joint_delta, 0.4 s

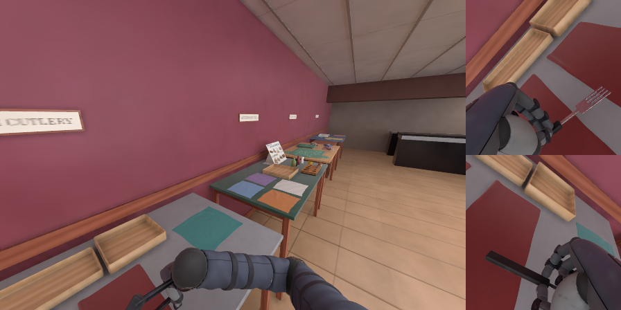R joints 43 39 -47 128 31 -100 58, 480 -150 137, 0 0 -100, 100 0 0, 3, tips 18 33 106, 19 59 107, 6 45 64, -10 42 57, -22 41 52. L joints 49 45 -55 130 36 -93 61, 470 150 137, 0 0 -100, -100 9 0, 0, tips 15 -42 122, 20 -51 124, 4 -56 126, -12 -48 121, -27 -52 109. Torso joints 683. Base. Head -41 14. Camera 121 -61 645, 73 -64 -25, -66 -75 0

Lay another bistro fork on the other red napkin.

R500503502501502502499497t500502499i500496498m500500500r500499500l501499501 L500498499501498498501500t503487495i500506497m501508496r500500500l500500500 B500500580 E500501
